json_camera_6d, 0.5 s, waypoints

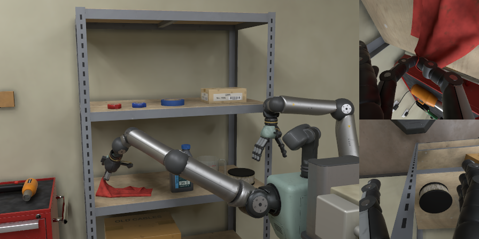R 425 169 1731, 2 99 15, -96 6 -27, 126, tips 0 -75 145, 23 74 147, 0 74 147, -23 74 147. L -355 275 1777, -40 68 61, 1 67 -74, 0, tips 0 4 144, 23 -87 142, 0 -8 149, -23 -78 145. Camera 623, -1 -99 -15
{"right": {"position": [0.425, 0.169, 1.731], "rotation": [0.273, 0.139, -0.952, -0.962, 0.055, -0.268], "gripper": 0.126, "thumb": [0.000, -0.075, 0.145], "index": [0.023, 0.074, 0.147], "middle": [0.000, 0.074, 0.147], "ring": [-0.023, 0.074, 0.147]}, "left": {"position": [-0.355, 0.275, 1.777], "rotation": [0.916, 0.293, 0.273, 0.006, 0.671, -0.741], "gripper": 0.000, "thumb": [0.000, 0.004, 0.144], "index": [0.023, -0.087, 0.142], "middle": [0.000, -0.008, 0.149], "ring": [-0.023, -0.078, 0.145]}}

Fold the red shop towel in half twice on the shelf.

{"right": {"position": [0.425, 0.169, 1.730], "rotation": [0.273, 0.141, -0.952, -0.962, 0.055, -0.268], "gripper": 0.126, "thumb": [0.000, -0.075, 0.145], "index": [0.023, 0.074, 0.147], "middle": [0.000, 0.074, 0.147], "ring": [-0.023, 0.074, 0.147]}, "left": {"position": [-0.336, 0.257, 1.762], "rotation": [0.916, 0.311, 0.252, -0.044, 0.702, -0.710], "gripper": 0.000, "thumb": [0.000, -0.019, 0.130], "index": [0.023, -0.089, 0.140], "middle": [0.000, 0.034, 0.118], "ring": [-0.023, -0.078, 0.145]}}
